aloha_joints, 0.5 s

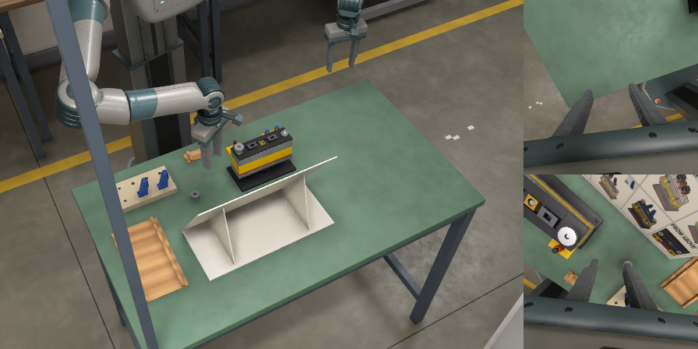R joints 78 42 -99 116 -106 78 56, 514 -188 150, -1 0 -100, 34 -94 0, 48. L joints 93 65 -113 119 81 -71 -149, 490 373 187, 0 0 -100, -41 -91 0, 68. Torso joints 897. Base. Camera 1497 -880 1506, -48 43 -77, 65 76 2
[1.623, 1.138, -1.977, 2.078, 1.410, -1.243, -2.599, 0.53, 1.363, 0.727, -1.736, 2.018, -1.844, 1.370, 0.980, 0.37, 0.897, 0.000, 0.000, 0.000]

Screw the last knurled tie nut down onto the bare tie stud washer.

[1.623, 1.138, -1.977, 2.078, 1.411, -1.244, -2.599, 0.53, 1.281, 0.803, -1.897, 1.926, -1.973, 1.163, 0.202, 0.37, 0.897, 0.000, 0.000, 0.000]
